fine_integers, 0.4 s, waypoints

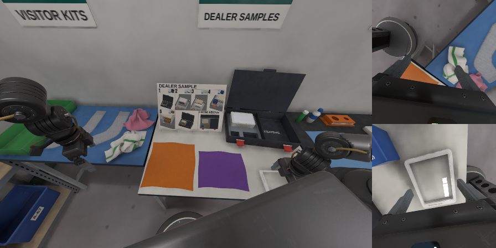R 189 -518 32, 0 0 -100, -95 32 0, 110. L 469 270 202, 0 0 -100, 99 17 0, 110. Base. Head -17 48. Camera 125 -23 666, 64 -20 -75, -29 -96 0
18891,-51820,3244,18322,-25502,26,11000,46928,26970,20212,20232,24017,38,11000,0,0,0,-2985,8408

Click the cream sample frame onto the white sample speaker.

18891,-51820,1644,18355,-25549,-33,11000,46931,26974,20223,20136,24110,55,11000,0,-1,-11,-2965,8407
